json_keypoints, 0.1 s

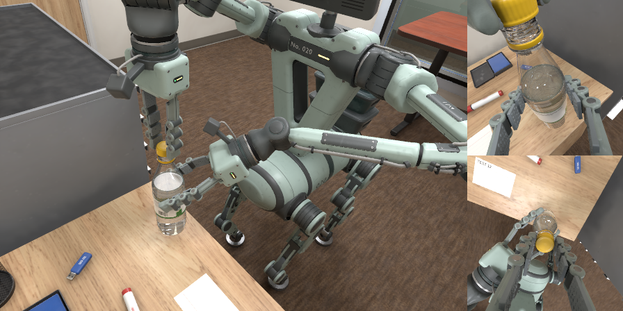R 639 79 235, 0 0 -100, 17 -99 0, 30. L 639 78 112, 74 -44 -50, -51 -86 0, 60. Camera 861 463 581, -55 -53 -65, -74 67 7
{"right": {"points": [639.7, 79.5, 355.0, 635.2, 104.1, 235.0, 643.7, 54.8, 235.0]}, "left": {"points": [549.3, 131.5, 171.9, 618.2, 44.2, 111.7, 659.0, 112.7, 111.9]}}

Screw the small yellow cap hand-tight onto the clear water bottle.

{"right": {"points": [639.8, 79.4, 348.0, 637.7, 89.5, 228.0, 641.2, 69.4, 228.0]}, "left": {"points": [548.9, 131.6, 172.0, 619.6, 47.0, 112.0, 657.0, 109.9, 112.1]}}
